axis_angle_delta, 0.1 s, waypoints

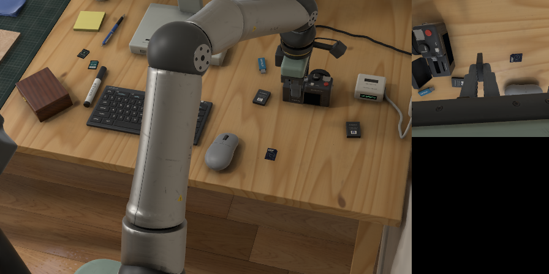R 602 -128 876, 0 0 -100, -100 0 0, 8. Camera -358 -312 1934, 58 25 -78, 29 -95 -10

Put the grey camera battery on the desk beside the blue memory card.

position: -5.1 -1.9 -1.4; rotation: 0.16 0.21 0.96 0.5; gripper: 0.0
